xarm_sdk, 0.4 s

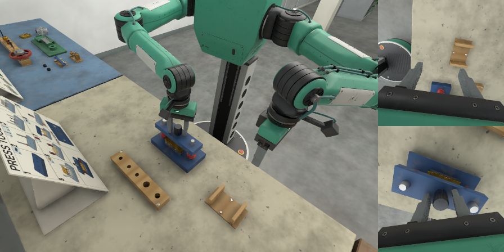R 600 131 110, 1 0 -100, 42 -91 0, 43. L 591 420 212, 0 0 -100, 100 -10 0, 72. Camera 997 453 631, -59 -41 -70, -61 79 6
right.set_servo_cartesian([599.8, 131.4, 110.4, -179.9, -0.4, 24.6])
right.set_gripper_position(329)
left.set_servo_cartesian([590.5, 419.7, 212.2, 179.8, 0.0, 84.3])
left.set_gripper_position(556)

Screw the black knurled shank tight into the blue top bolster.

right.set_servo_cartesian([599.2, 131.9, 110.0, -179.8, -0.2, 52.9])
left.set_servo_cartesian([590.4, 419.9, 212.2, 179.8, -0.1, 84.3])
